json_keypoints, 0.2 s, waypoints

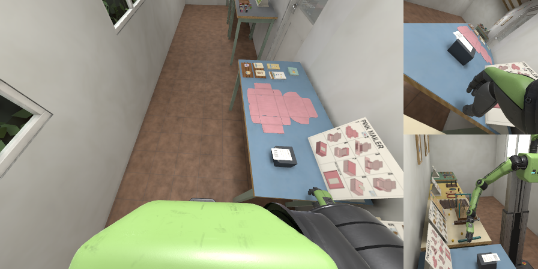R 209 -597 874, 5 -25 -97, 99 -11 8, 31, tips 15 24 125, 24 70 126, 6 70 125, -10 40 66. Base. Camera 117 2 1678, 51 2 -86, 3 -100 0
{"arm": {"points": [202.1, -567.2, 990.3, 183.2, -594.3, 872.2, 234.0, -599.9, 876.4], "thumb": [14.7, 23.7, 125.0], "index": [23.7, 69.8, 125.7], "middle": [6.2, 70.1, 125.5], "ring": [-10.2, 40.3, 65.9]}, "base": [0.0, 0.0, 0.000]}

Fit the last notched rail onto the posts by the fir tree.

{"arm": {"points": [146.5, -557.8, 985.7, 130.6, -582.0, 866.5, 181.8, -581.3, 870.6], "thumb": [14.6, 23.3, 125.0], "index": [23.7, 69.9, 125.7], "ring": [-10.2, 40.3, 66.0]}}
